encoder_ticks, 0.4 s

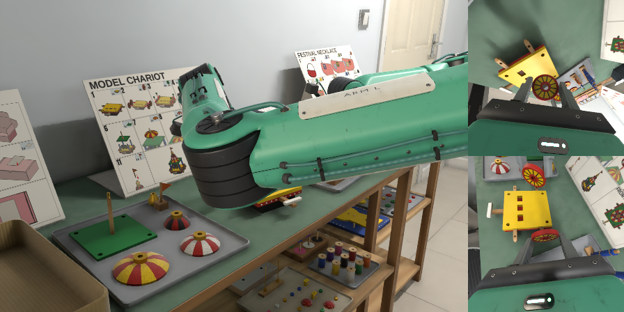R joints 65 47 -79 108 -110 41 -17, 619 -95 83, 38 61 -69, 92 -31 23, 55. L joints 72 29 -73 79 100 -75 79, 665 60 111, -9 -54 -84, 59 -71 39, 55. Torso joints 631. Base. Camera 129 815 436, 56 -76 -33, -81 -59 0
2782,2585,1149,3273,796,2516,1853,55,2864,2381,1220,2949,3180,1199,2944,55,631,0,0,2048

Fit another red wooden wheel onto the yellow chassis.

2774,2584,1147,3270,788,2510,1852,45,2870,2394,1225,2878,3267,1160,3042,45,630,0,0,2048
